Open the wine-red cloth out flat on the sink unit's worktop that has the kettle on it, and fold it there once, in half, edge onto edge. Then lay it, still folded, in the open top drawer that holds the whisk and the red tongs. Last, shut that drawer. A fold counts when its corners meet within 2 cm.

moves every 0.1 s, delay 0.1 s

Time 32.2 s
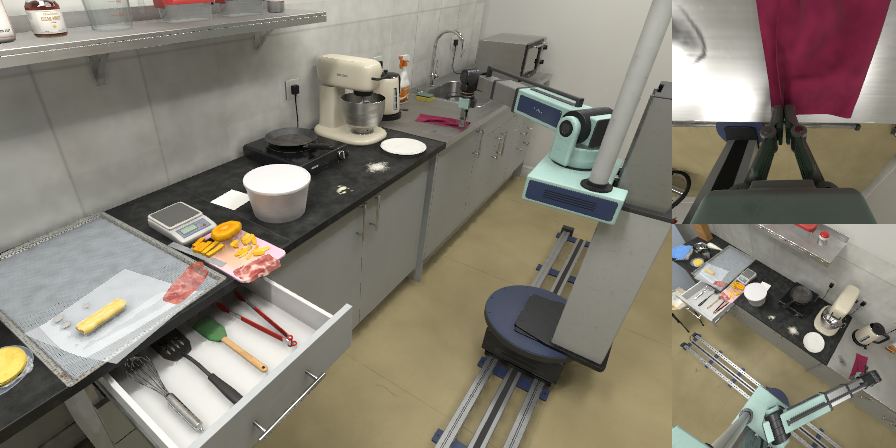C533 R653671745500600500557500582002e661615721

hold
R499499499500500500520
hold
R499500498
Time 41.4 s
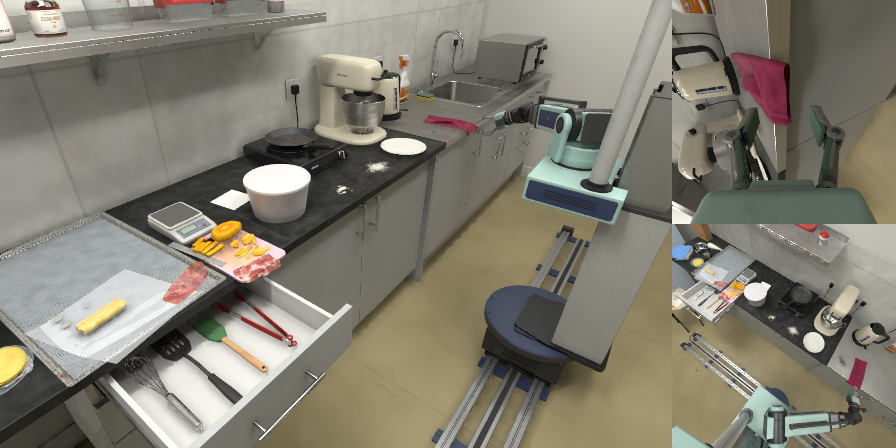C533 R675674741428550547542587473065e715641689

hold
hold
hold
R498502501503499505500
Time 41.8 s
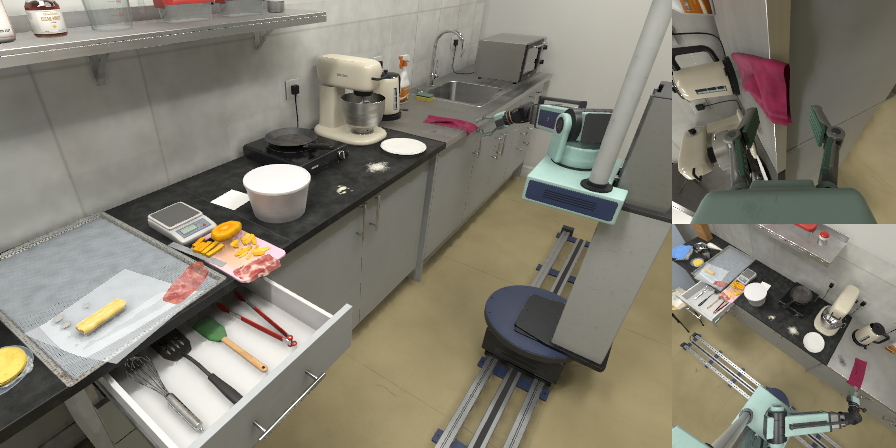C533 R675674741428550547542587473065e715641689

R497504502506499510500
R495506503509500514500
R495506503511500517500
R493506504511500518500
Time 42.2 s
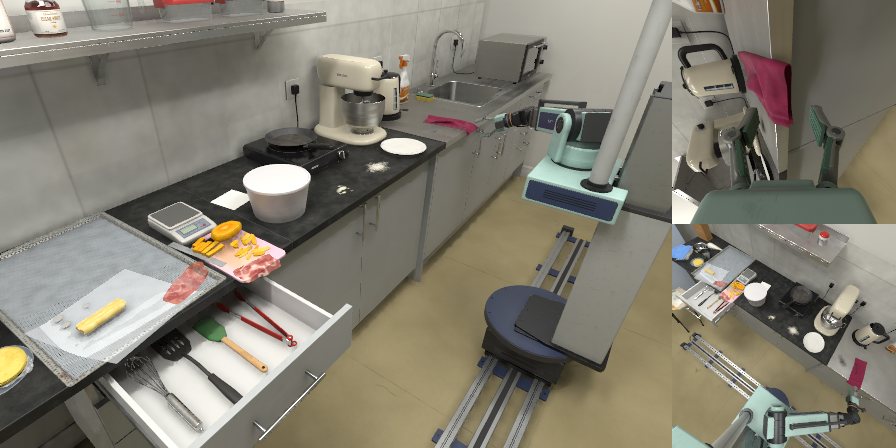C533 R674675741423541549535591478065e716646689

R493505505511500517500
R489504508508500512500
R486502510
R485499510
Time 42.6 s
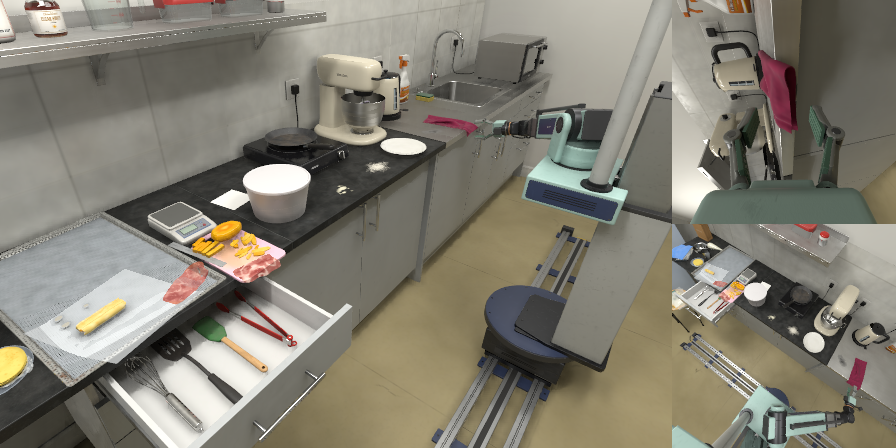C533 R671677743417518553515598490065e716659690

R487495508500500500475
R492495504
R496497501500500500460
R499500500500500500460
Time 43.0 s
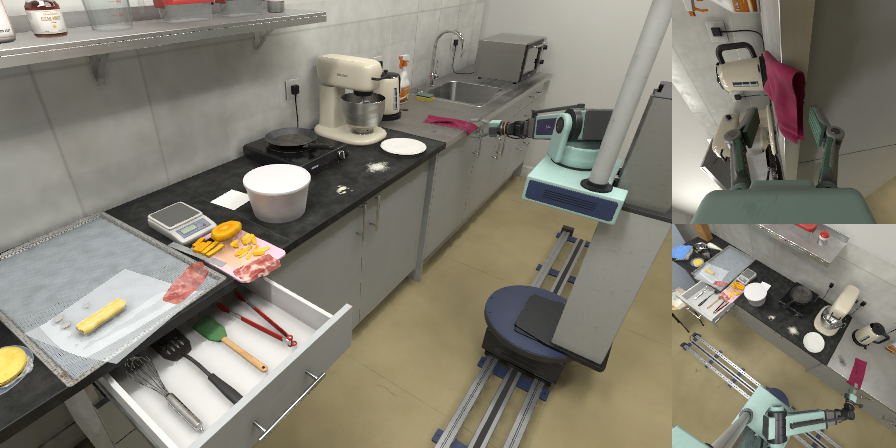C533 R667676745417518553515598490059e714658692

R500500501500500500462
R500500500
hold
hold
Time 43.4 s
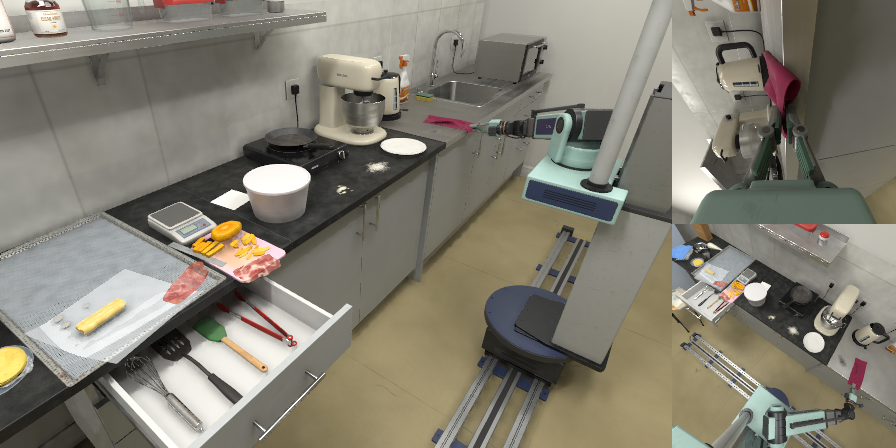C533 R667676746417518553515598490004e713658692

hold
R500500501
hold
hold
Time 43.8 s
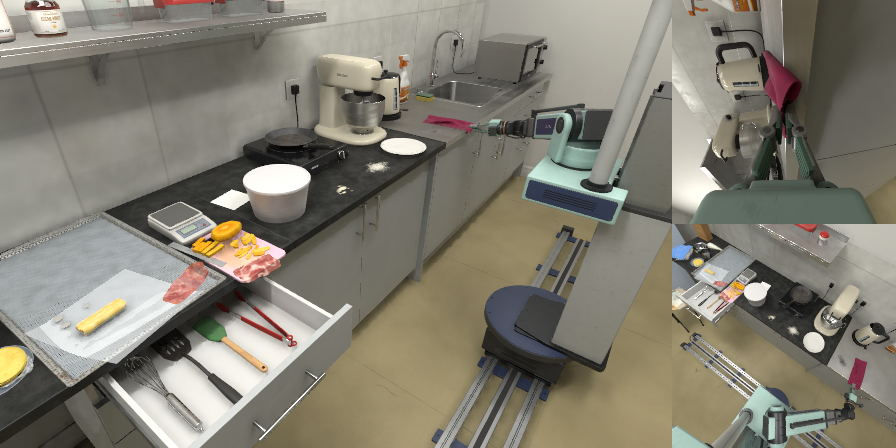C533 R667676746417518553515598490004e713658692

hold
R499495501498501497500
R498487502496501494500
R496476503493500489500
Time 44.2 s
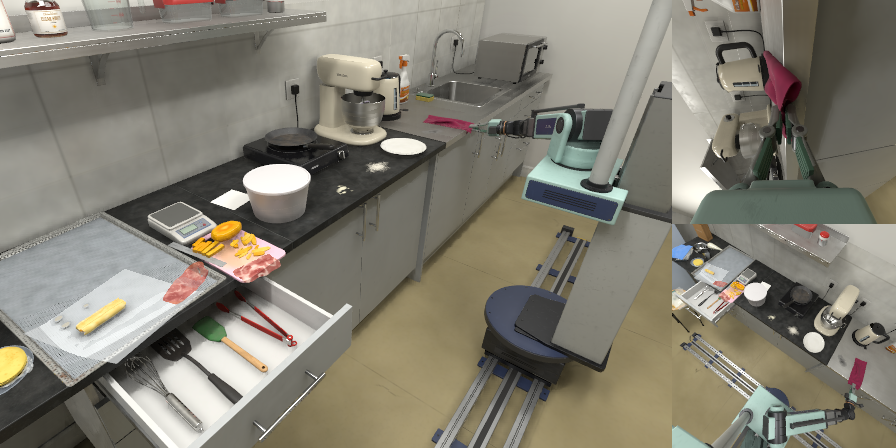C533 R667676746417518553515598490004e713657692

R494467503490499485500
R493461504488500482500
R493457504487500481500
R494456504487500480500
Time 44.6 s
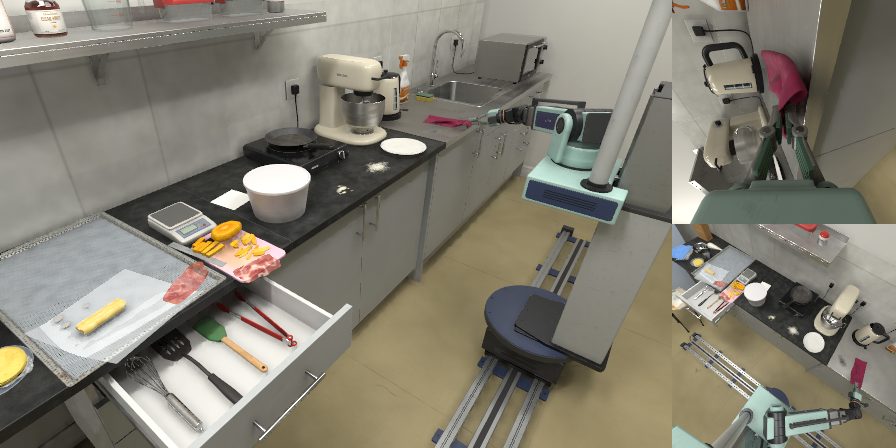C533 R665666747421536550530593480003e710641694

R495455504487500480500
R496455504487500479500
R498453502487501480500
R500446501488501482500
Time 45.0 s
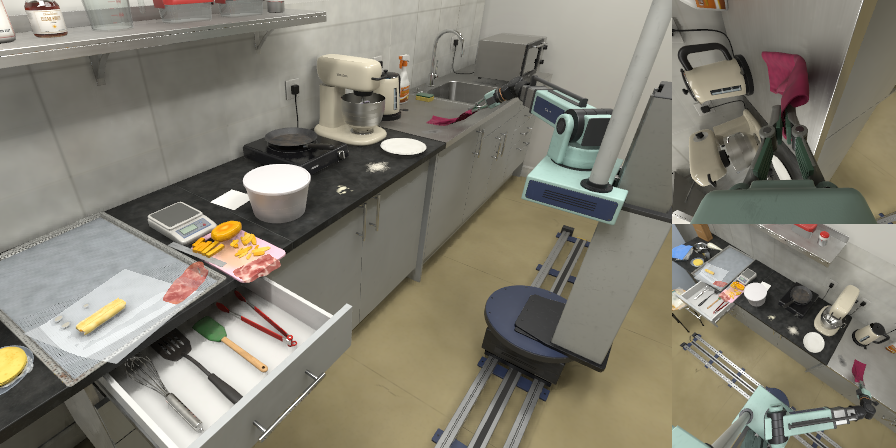C533 R663651748433560543551580467003e703617699

R502439499490501484500
R503434495490500485500
R504434488491500486500
R503441474492500488500
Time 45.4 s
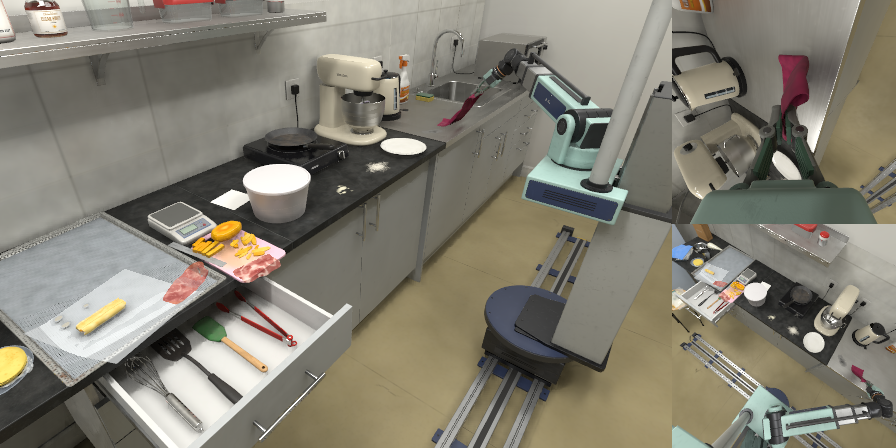C533 R664632748447578535565563458003e696593704

R501450459493500490500
R497466444
R495479436
R493490431499499499500
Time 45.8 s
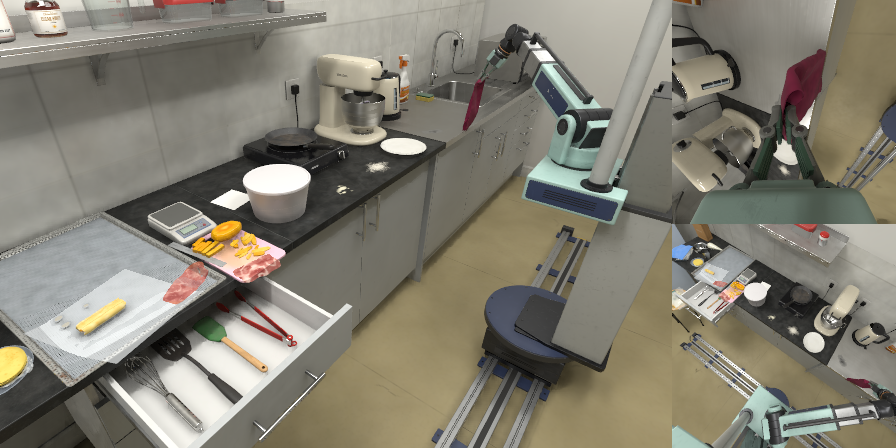C533 R664613734458586528572550453003e691573692

R492496430
R492498432
R493498438
R495499450
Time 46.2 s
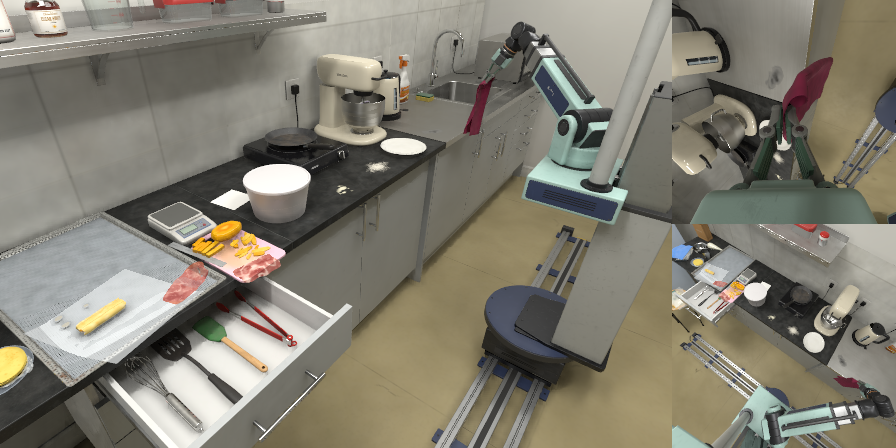C533 R662611711459587528573550453003e690573671

R496499463
R497500479
hold
R499500498
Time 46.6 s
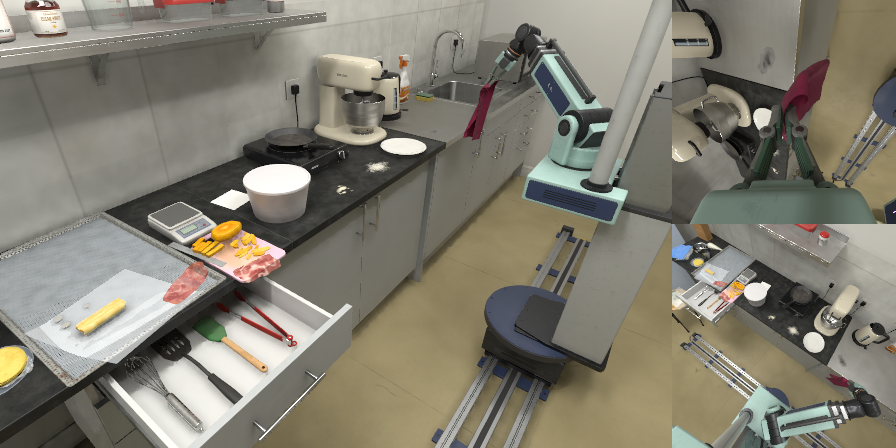C533 R661611699459587528573550453003e690573662

hold
hold
hold
hold
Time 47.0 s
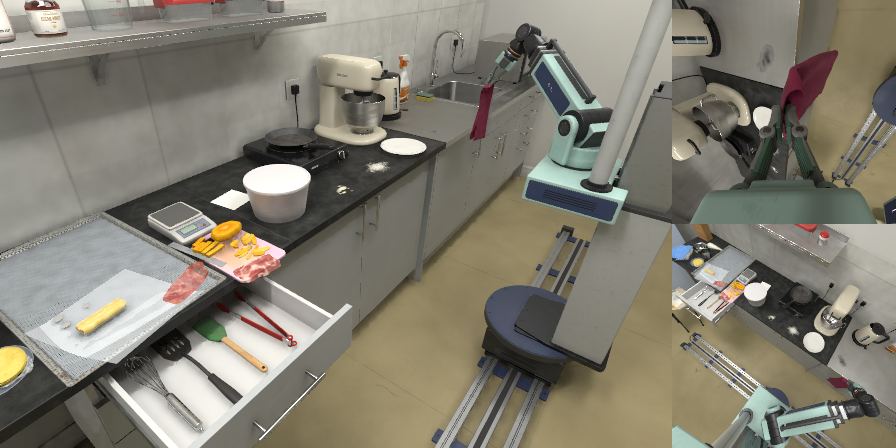C533 R661611698458587527573550453003e690573662

hold
hold
hold
hold
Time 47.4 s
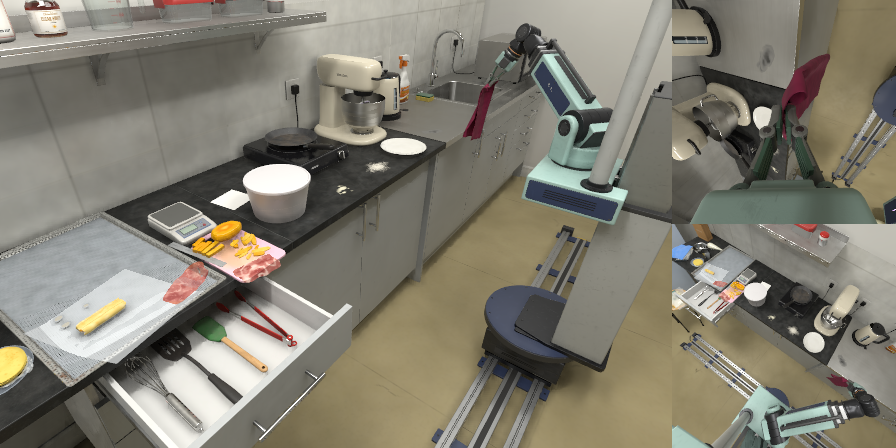C533 R661611698458587527573550453003e690573662

B500501503
B500504508
B500509516
B500513524
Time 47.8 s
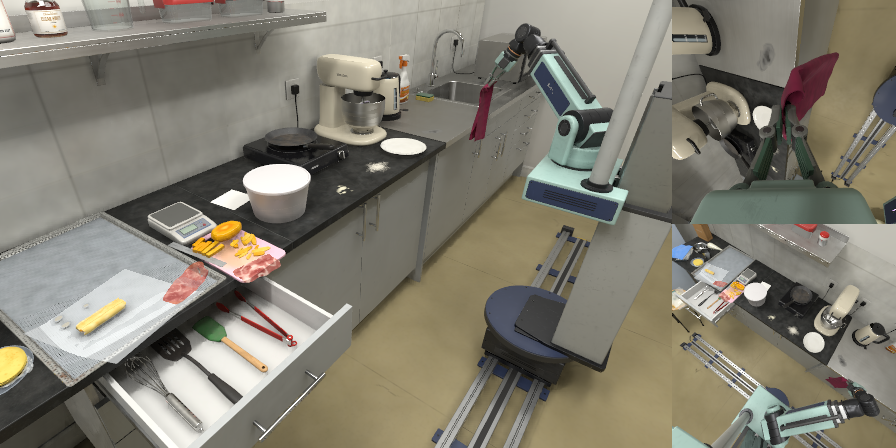C533 R659611698458587527573550454003e689573661

B500517532
B501521539
B502525545
B503529551
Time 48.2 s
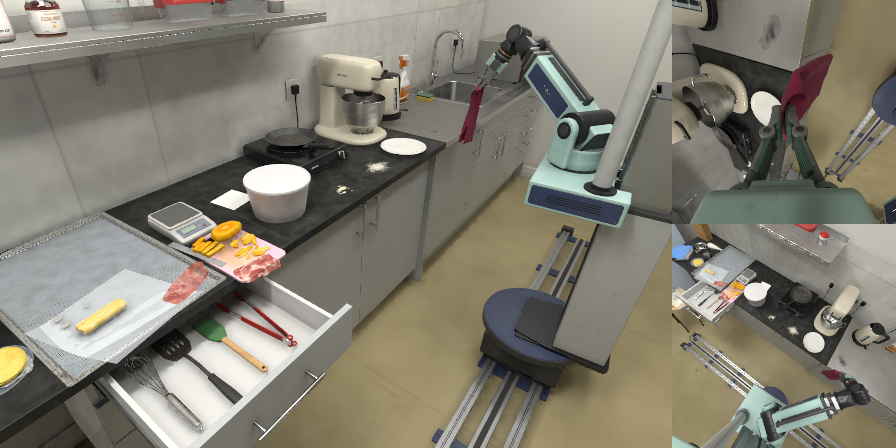C533 R645611687456587523577550460003e677573653

B504533558
B506538564
B509541569
B512545573
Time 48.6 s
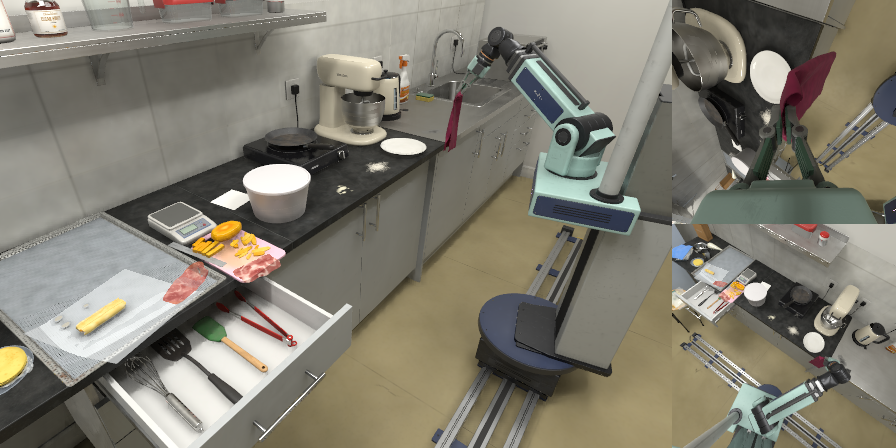C533 R619611664453587516582550473003e656573635

B514547578
B518550581
B523551584
B527551586
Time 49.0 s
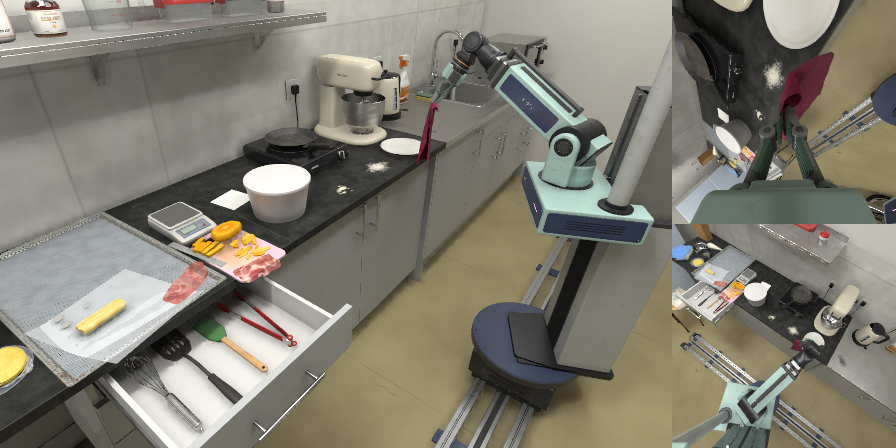C533 R586611627451587505586550491003e628573607

B530551589
B533550590
B537548590
B540545589
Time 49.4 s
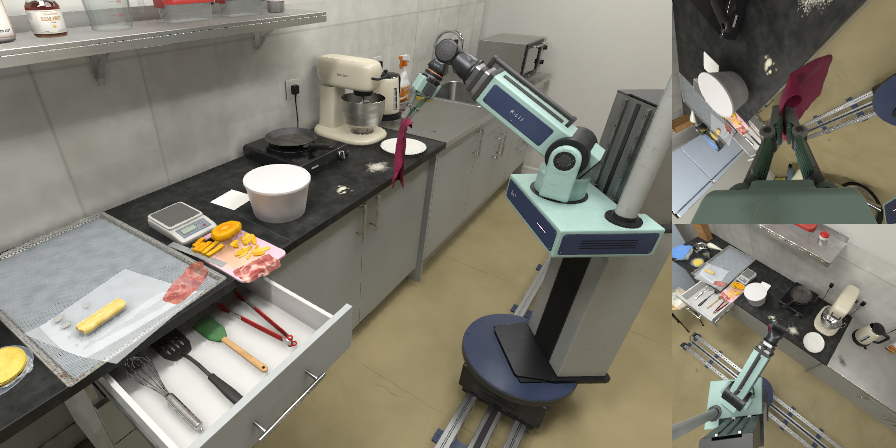C533 R550611572451587492586549516003e593573560

B542542588
B543538586
B544534584
B544529582
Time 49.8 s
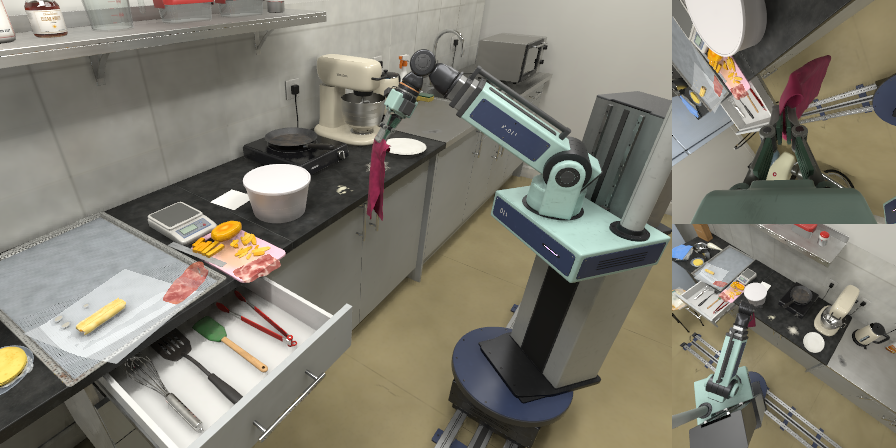C533 R529611526454587481580549534003e576573529

B542525578
B540521574
B538517569
B535514564
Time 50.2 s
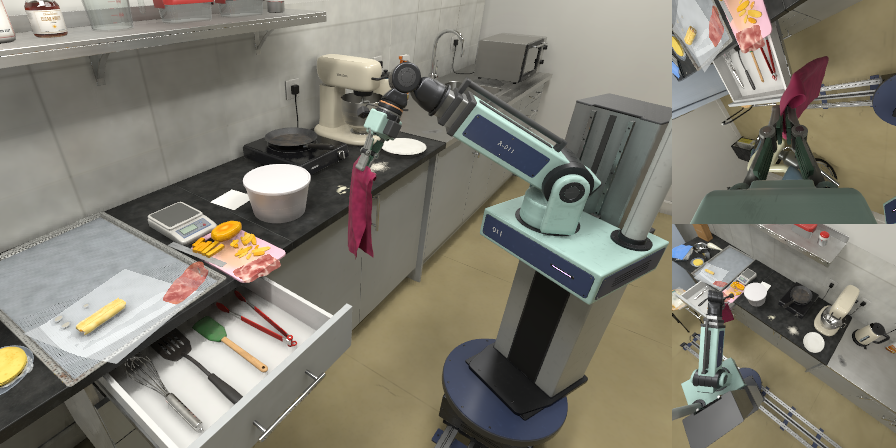C533 R515611479460587471570549551003e560573493

B531511558
B528508552
B524505546
B520504539
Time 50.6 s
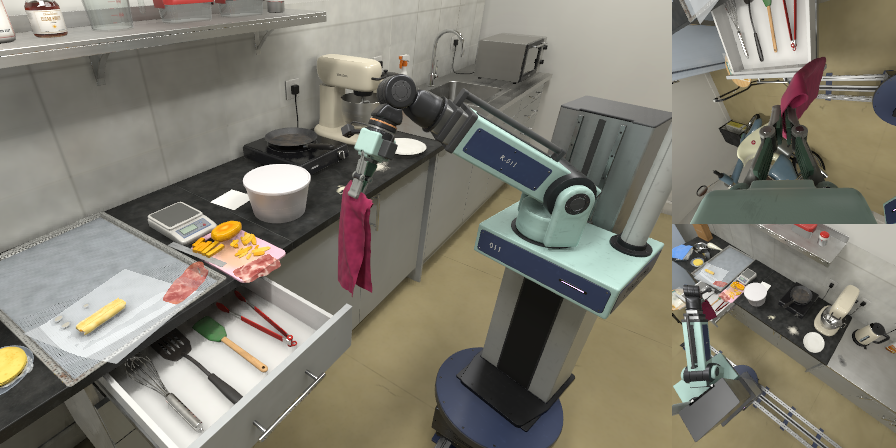C533 R510611442466587464560549563003e551573461

B516503532
B512502524
B508501517
B504500509
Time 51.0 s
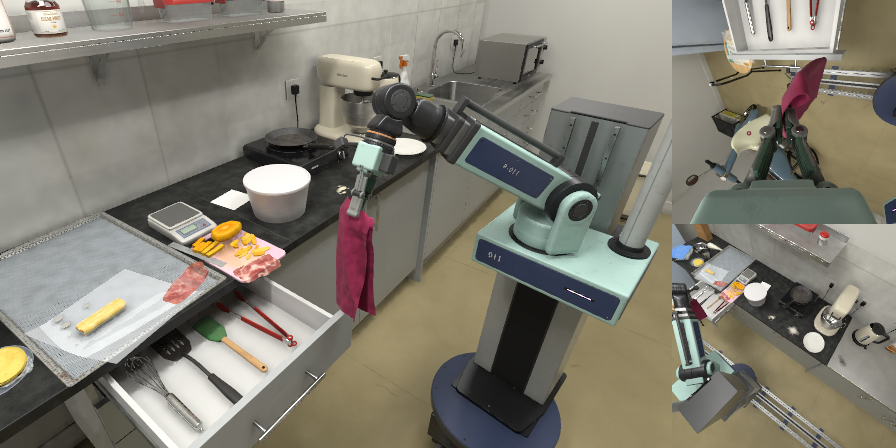C533 R509611427469587462555549568003e549573452

hold
hold
hold
hold
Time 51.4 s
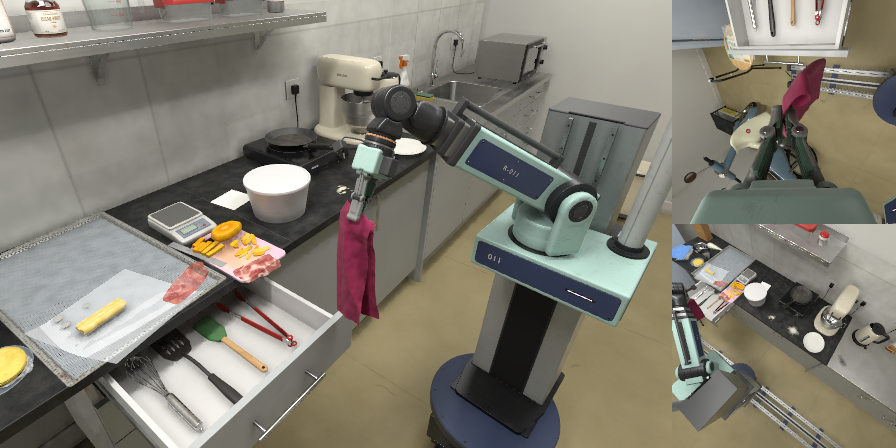C533 R509611424469587461553550568003e549573450

hold
hold
hold
hold
